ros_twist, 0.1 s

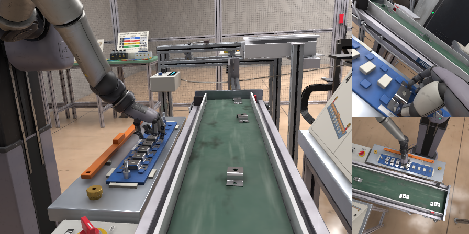R 404 -122 866, 0 29 -96, 100 -2 0, 29, tips 13 11 104, 12 69 105, 5 37 62, -9 34 55. Base. Camera 609 -908 1138, -16 95 -26, 99 15 -5

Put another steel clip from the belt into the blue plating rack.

twist: {linear: {x: 0.029, y: -0.039, z: 0.135}, angular: {x: 0.05, y: 0.00, z: -0.36}}
gripper: {position: 0.028}
thumb: {thumb_x: 0.000, thumb_y: 0.000, thumb_z: 0.000}
index: {index_x: 0.000, index_y: 0.000, index_z: 0.000}
middle: {middle_x: 0.000, middle_y: 0.000, middle_z: 0.000}
ring: {ring_x: 0.000, ring_y: 0.000, ring_z: 0.000}
cmd_vel: {linear: {x: 0.000, y: 0.000}, angular: {z: 0.00}}
